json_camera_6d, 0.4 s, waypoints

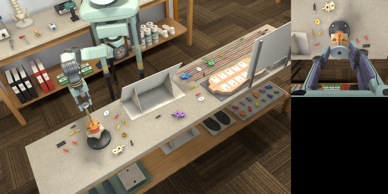R -322 37 1342, 11 70 71, -85 43 -30, 44. Base. Camera 2039, -11 -69 -71
{"arm": {"position": [-0.322, 0.037, 1.342], "rotation": [0.513, 0.568, -0.643, -0.851, 0.433, -0.297], "gripper": 0.044}, "base": [0.000, 0.000, 0.000]}

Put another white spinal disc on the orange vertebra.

{"arm": {"position": [-0.319, 0.075, 1.390], "rotation": [0.399, 0.221, -0.890, -0.858, 0.433, -0.277], "gripper": 0.041}, "base": [0.000, 0.000, 0.000]}
